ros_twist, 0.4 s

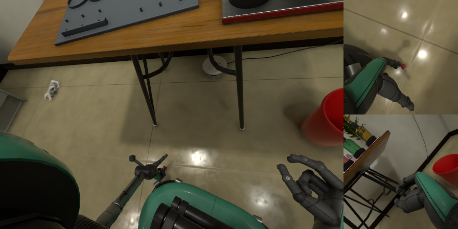R 375 -101 575, 53 84 -13, 84 -54 0, 15, tips 15 32 124, 23 62 125, 6 62 125, -10 40 66, -21 39 60. L 257 306 99, 66 -15 -74, 72 -16 67, 96, tips 15 12 123, 24 -105 124, 7 -106 125, -10 -40 66, -21 -39 59. Base. Head 27 39. Camera 285 39 961, 27 35 -89, 39 -89 -23

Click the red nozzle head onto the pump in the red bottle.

right_twist: {linear: {x: 0.000, y: 0.000, z: 0.000}, angular: {x: 0.00, y: 0.00, z: 0.00}}
right_gripper: {position: 0.015}
right_thumb: {thumb_x: 0.000, thumb_y: 0.000, thumb_z: 0.000}
right_index: {index_x: 0.000, index_y: 0.000, index_z: 0.000}
right_middle: {middle_x: 0.000, middle_y: 0.000, middle_z: 0.000}
right_ring: {ring_x: 0.000, ring_y: 0.000, ring_z: 0.000}
right_little: {little_x: 0.000, little_y: 0.000, little_z: 0.000}
left_twist: {linear: {x: -0.001, y: 0.001, z: -0.037}, angular: {x: 0.00, y: -0.01, z: 0.01}}
left_gripper: {position: 0.096}
left_thumb: {thumb_x: 0.000, thumb_y: 0.000, thumb_z: 0.000}
left_index: {index_x: 0.000, index_y: 0.000, index_z: 0.000}
left_middle: {middle_x: 0.000, middle_y: 0.000, middle_z: 0.000}
left_ring: {ring_x: 0.000, ring_y: 0.000, ring_z: 0.000}
left_little: {little_x: 0.000, little_y: 0.000, little_z: 0.000}
cmd_vel: {linear: {x: 0.000, y: 0.000}, angular: {z: 0.000}}
head: {pan: 0.00, tilt: 0.00}
